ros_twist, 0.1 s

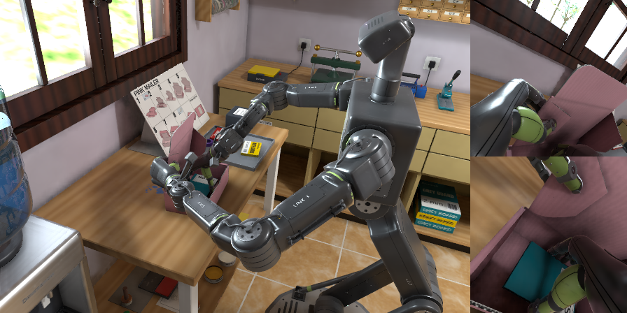R 540 22 869, 1 0 -100, 100 0 1, 86, tips 15 -5 125, 20 97 127, 4 95 125, -13 95 122, -28 95 107. L 602 87 993, 12 -94 -32, -98 -5 -21, 1, tips 14 -40 123, 18 -56 125, 4 -56 124, -13 -55 122, -27 -57 109. Base. Camera 141 1022 1644, 22 -83 -52, -96 -29 5

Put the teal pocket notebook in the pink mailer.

right_twist: {linear: {x: -0.001, y: -0.001, z: -0.069}, angular: {x: -0.01, y: 0.05, z: 0.00}}
right_gripper: {position: 0.071}
right_thumb: {thumb_x: 0.000, thumb_y: 0.000, thumb_z: 0.000}
right_index: {index_x: 0.000, index_y: 0.000, index_z: 0.000}
right_middle: {middle_x: 0.000, middle_y: 0.000, middle_z: 0.000}
right_ring: {ring_x: 0.000, ring_y: 0.000, ring_z: 0.000}
right_little: {little_x: 0.000, little_y: 0.000, little_z: 0.000}
left_twist: {linear: {x: 0.000, y: 0.000, z: 0.000}, angular: {x: 0.00, y: 0.00, z: 0.00}}
left_gripper: {position: 0.000}
left_thumb: {thumb_x: 0.000, thumb_y: 0.000, thumb_z: 0.000}
left_index: {index_x: 0.000, index_y: 0.000, index_z: 0.000}
left_middle: {middle_x: 0.000, middle_y: 0.000, middle_z: 0.000}
left_ring: {ring_x: 0.000, ring_y: 0.000, ring_z: 0.000}
left_little: {little_x: 0.000, little_y: 0.000, little_z: 0.000}
cmd_vel: {linear: {x: 0.000, y: 0.000}, angular: {z: 0.00}}
